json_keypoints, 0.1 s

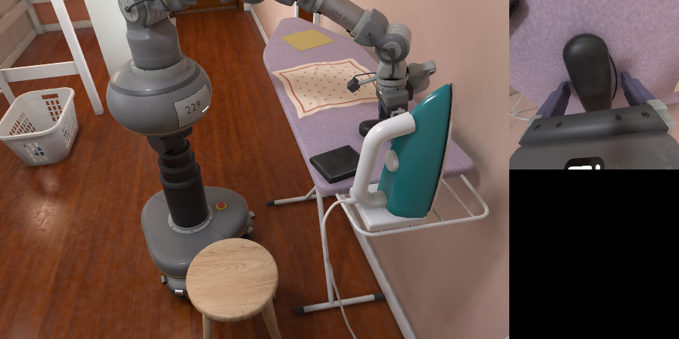R 713 146 900, 12 9 -99, -60 80 0, 94. Camera 916 -675 1449, -47 59 -65, 81 59 -5
{"arm": {"points": [698.1, 134.9, 1018.9, 747.1, 100.5, 900.3, 678.7, 191.6, 900.3]}}

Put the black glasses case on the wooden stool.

{"arm": {"points": [698.2, 134.9, 1018.9, 735.1, 116.5, 900.3, 690.7, 175.6, 900.3]}}
